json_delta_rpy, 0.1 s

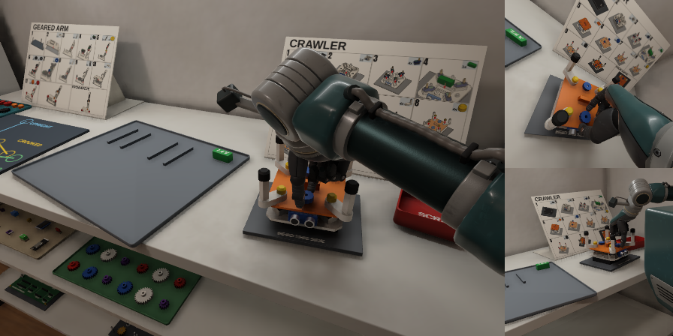R 517 -23 84, -1 1 -100, 98 18 0, 16, tips 16 25 124, 16 69 125, 7 44 69, -10 41 60, -21 40 54. Camera 171 -230 377, 62 59 -53, 68 -73 -1

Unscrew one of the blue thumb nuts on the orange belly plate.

{"arm": {"position": {"x": 0.2, "y": -0.2, "z": -1.1}, "rotation": {"roll": -0.4, "pitch": 0.4, "yaw": -12.7}, "middle": {"middle_x": 0.0, "middle_y": -0.2, "middle_z": 1.2}}}
